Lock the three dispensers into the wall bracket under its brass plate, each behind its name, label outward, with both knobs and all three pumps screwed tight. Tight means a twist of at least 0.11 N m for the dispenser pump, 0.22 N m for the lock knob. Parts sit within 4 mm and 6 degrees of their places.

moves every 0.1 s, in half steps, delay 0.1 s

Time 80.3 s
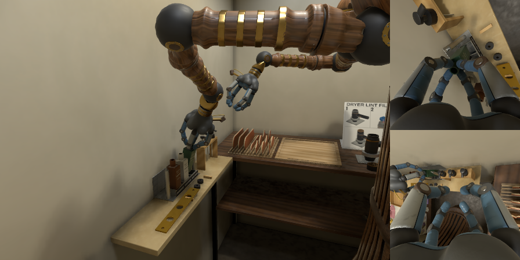C516 R549563590441579481575562524042t500469678i531500679m500531679r469500679e694515609 L493596533467587537587543478018t500518678i519500677m500481678r481500677e492484419

L506484484512500508500
L509478481515500509500
L511478480517500508500
L510480482514500507500
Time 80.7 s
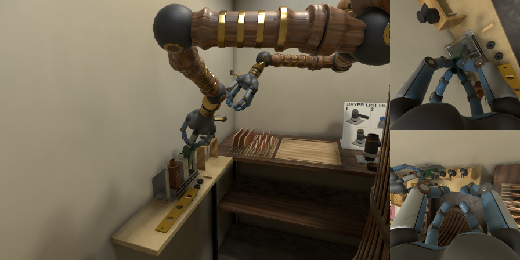C516 R549563590441579481575562525042t500469678i531500679m500531679r469500679e694515609 L494592530462582544585549482018t500519678i519500677m500481678r481500677e490486411

L509482485511500506500t500489494i486499492m500515492r515501492
L505488491509498505500
hold
hold
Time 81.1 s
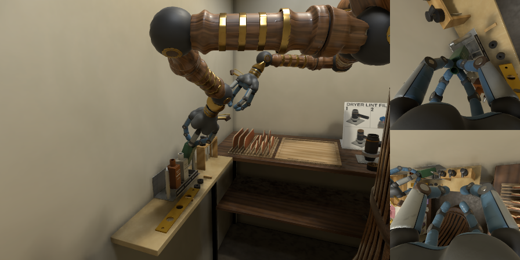C516 R549563590441579481575562524042t500469678i531500679m500531679r469500679e694515609 L496589528459577550583553486018t500519678i519500677m500481678r481500677e490488407

hold
L493500494494500483500
L486502493487498466500
L483500497485496463500
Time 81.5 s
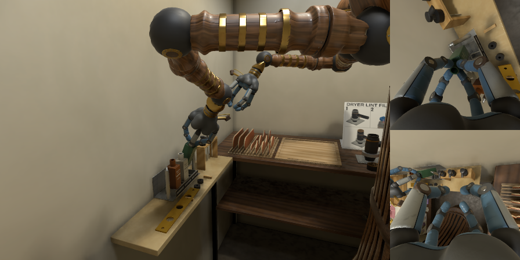C516 R549563590441579481575562524042t500469678i531500679m500531679r469500679e694515609 L495590528465581547588546485018t500519678i519500677m500481678r480500677e490483407

L485500500487496466500
L491496500493498479500
L499496498i487499493r515502492
hold
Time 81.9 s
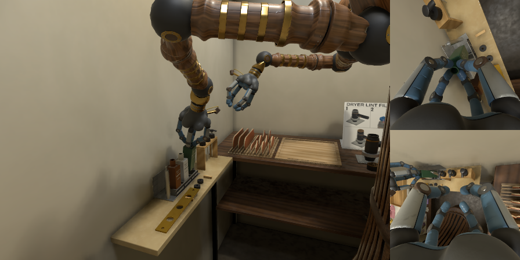C516 R549563591441579481575562524042t500469678i531500679m500531679r469500679e694515609 L492591528481590540595527484018t500519678i519500677m500481678r480500678e491478408

hold
L504500498500498500500
L505504502497492499500
L505508502497490499500
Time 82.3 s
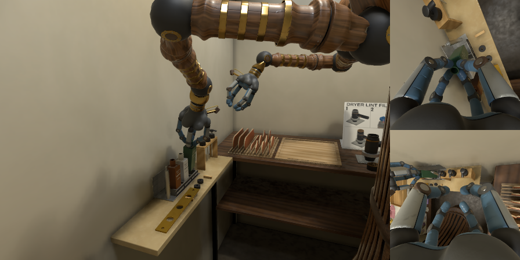C516 R549563590441579481575562525042t500469678i531500679m500531679r469500679e694515609 L493591528481590540595527485018t500519678i519500677m500481678r480500678e491478408

L504508498
L503508497
L502508495500500500500
L501506493
